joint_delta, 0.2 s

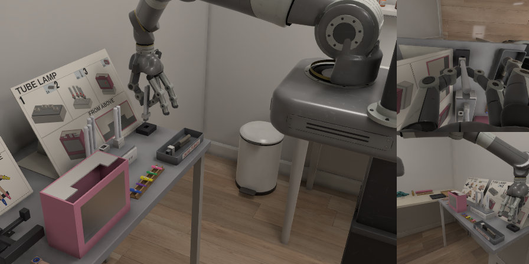R joints 0 77 -43 64 34 66 116, 702 -253 122, 0 -1 -100, -100 1 0, 4, tips 0 -14 175, 30 95 176, 0 14 178, -30 95 176. Torso joints 930. Camera -40 930 765, 36 -80 -48, -90 -43 4

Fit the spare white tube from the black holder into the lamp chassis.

R499495499503497504499496t500511495i500500500m500482493r500501500
